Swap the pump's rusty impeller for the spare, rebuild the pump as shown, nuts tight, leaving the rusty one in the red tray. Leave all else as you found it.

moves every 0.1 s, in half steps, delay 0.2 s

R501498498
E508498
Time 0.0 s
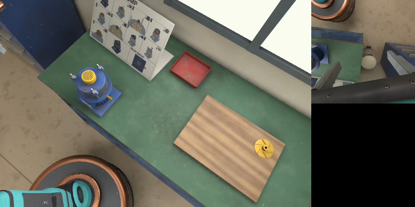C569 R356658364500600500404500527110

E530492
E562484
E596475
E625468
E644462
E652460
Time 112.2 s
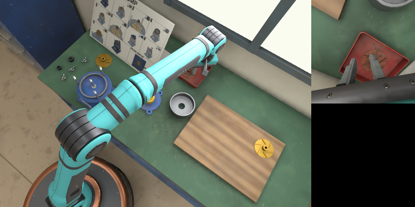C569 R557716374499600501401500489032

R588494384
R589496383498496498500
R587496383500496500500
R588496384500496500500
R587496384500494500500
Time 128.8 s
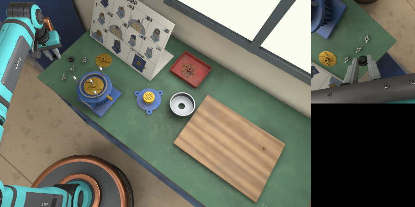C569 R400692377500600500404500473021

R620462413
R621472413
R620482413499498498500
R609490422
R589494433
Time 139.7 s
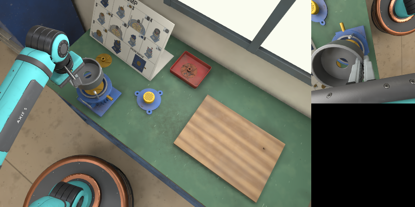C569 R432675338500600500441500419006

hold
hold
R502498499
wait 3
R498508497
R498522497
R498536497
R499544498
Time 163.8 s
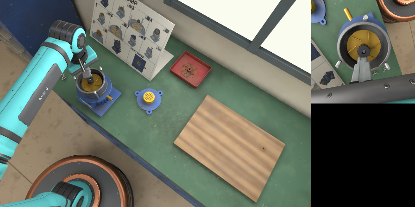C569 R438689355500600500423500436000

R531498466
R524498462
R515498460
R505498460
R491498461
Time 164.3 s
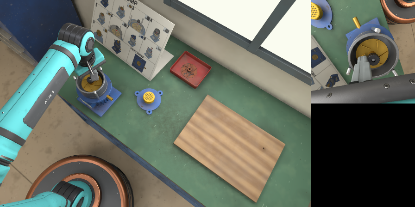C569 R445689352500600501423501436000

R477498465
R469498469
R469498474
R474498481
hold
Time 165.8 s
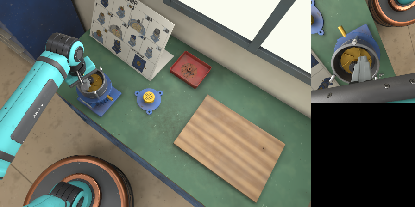C569 R436689344500600500423500436000

R492498538
R503498539
R512498539501500498536
R511498527
hold
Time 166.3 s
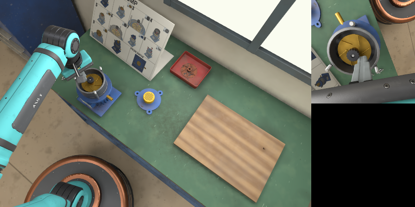C569 R434689352500600500423500436000

R502496504
R503496497
R514498483
R525500467
R528500464
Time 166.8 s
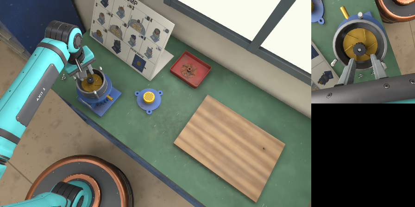C569 R435689354501600500423500436036

R522500471500494500500
R511500483500460500500
R505498491500422500500
R501498496500392500500
R500498497500384500500
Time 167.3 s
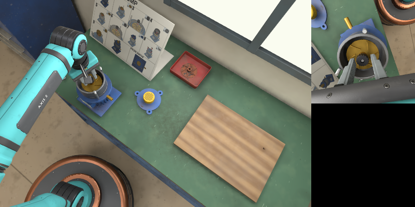C569 R439689349500600500427500432036

R499498498500414500500
R499498498500450500500
hold
R500498498500494500464
hold
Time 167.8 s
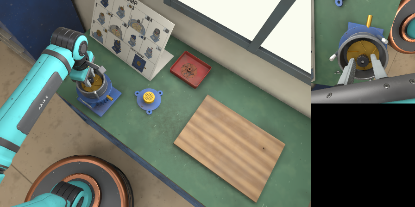C569 R439689349500600500483500401036

hold
hold
R500498498500508500500
R500498498500546500500
R500498498500592500500
R500498498500626500500
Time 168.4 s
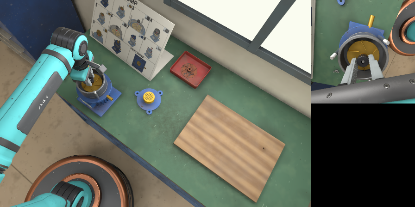C569 R439689349500600501483501402027

R499498498500642500500
R501498497500646500500
R500498497500648500500
R500498497500648500500
R499498497500648500500
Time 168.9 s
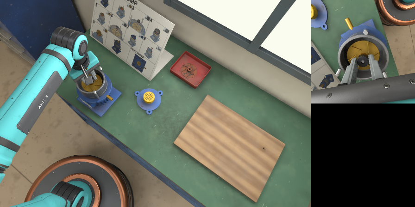C569 R439689349500600500413501450027

R499498496500648500500
R498498498502648500500
R500498498502650500500
R499498498500650500500
R499498498500650500500
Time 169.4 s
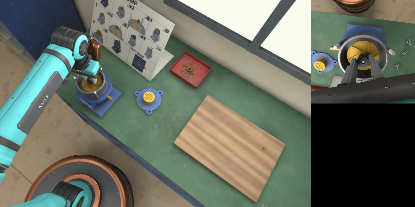C569 R439689349500600500412500547028

R499498499500650500500
R499498497500650500500
R499498497500650500500
R500498498500650500500
R500498498500650500500
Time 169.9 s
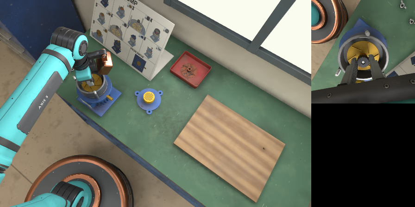C569 R439689349500600500485500599028

R499498498500650500500
R499498498500650500500
R500498497500650500500
R500498497500642500500
R499498497500604500500
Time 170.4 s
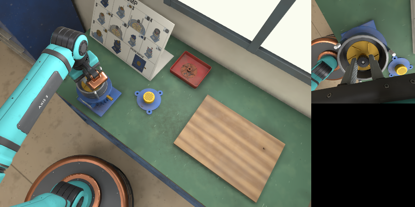C569 R439689349500600500577500563028

R499498498502558501500
hold
hold
R498498498500504500500
hold
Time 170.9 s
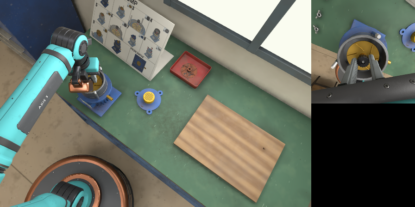C569 R439689349500600500600500503027

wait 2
R498498498500502500515
R498498498500502500509
hold
R500498498
R500482498
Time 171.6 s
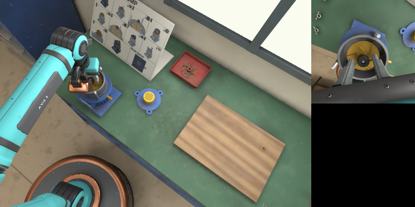C569 R439689349500600500600500502036

R500456498
R524442496500486500500
R564448495500462500500
R606470493500438500500
R631492491500424500500
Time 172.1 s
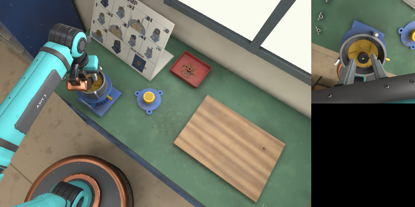C569 R440684349500600500600500503036

R640512490500420500532
R643526490501418498500
R641540490501418498500
R637552490499416497500
R629568490500416497500
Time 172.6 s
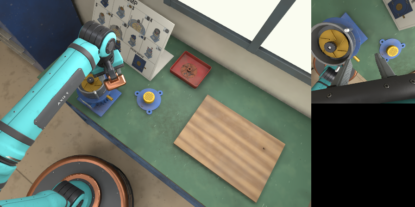C569 R464683348499600500587501549066

R617584491500416497500
R601600492500418497500
R582616493501418497500
R560618494501422497500
R536610495501432497500
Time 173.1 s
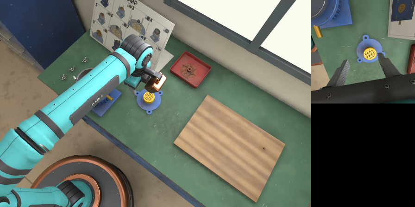C569 R491699346499600500541500591068

R518584497500450498500
R506550497500470498500
hold
hold
hold
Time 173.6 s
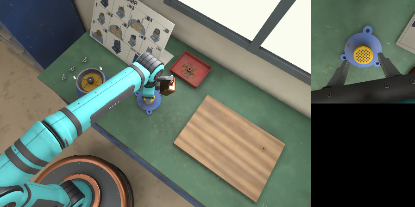C569 R498717346500600500503500600068

hold
hold
hold
R496498500
R496496500
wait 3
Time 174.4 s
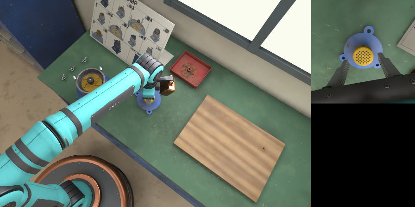C569 R497718346500600500502500600068

R498518500
R498536500
R498546500
R498540498
R498526498
hold
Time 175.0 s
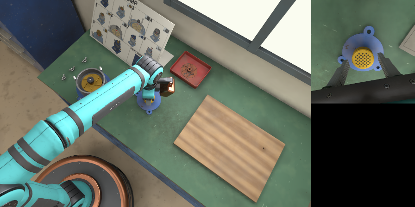C569 R497722346500600500502500600068

hold
hold
R498498498500500500460
R498498498500500500460
R498498498500500500460
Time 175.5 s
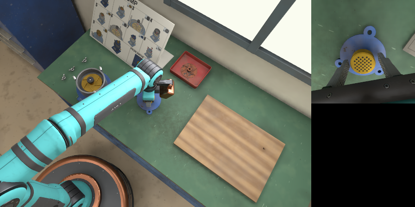C569 R498725346500600500502500600066

R498498500500500500490
R498494500500500500490
R498476500500500500490
R498456498
R498454498
R498468498
